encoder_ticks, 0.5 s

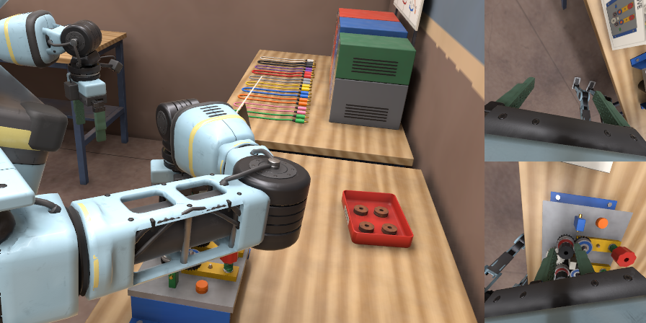R joints 106 8 -90 92 84 -89 22, 446 33 132, 0 0 -100, 88 -47 1, 34. L joints 114 75 -86 117 -87 95 -137, 411 381 209, 0 0 -100, 0 -100 0, 110. Torso joints 445. Base. Camera 29 -636 654, 58 68 -45, 78 -62 6
3258,2139,1022,3095,3004,1030,2300,34,3350,2903,1068,3384,1062,3130,485,110,445,0,0,2048

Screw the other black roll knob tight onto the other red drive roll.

3273,2140,1011,3097,3016,1040,1631,34,3353,2903,1070,3385,1064,3132,485,110,443,0,0,2048
